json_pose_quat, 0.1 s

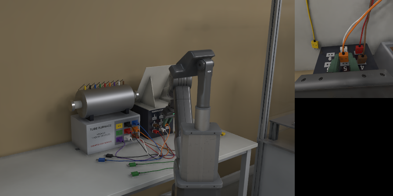R 712 49 105, 38 26 -89, -57 82 0, 24. Base. Camera -1227 218 781, 97 -2 -25, -2 -100 1
{"arm": {"position": [0.712, 0.049, 0.105], "rotation": [0.226, -0.290, 0.927, 0.070], "gripper": 0.024}, "base": [0.000, 0.000, 0.000]}

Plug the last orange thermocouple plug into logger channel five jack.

{"arm": {"position": [0.713, 0.049, 0.104], "rotation": [0.222, -0.290, 0.928, 0.069], "gripper": 0.000}}
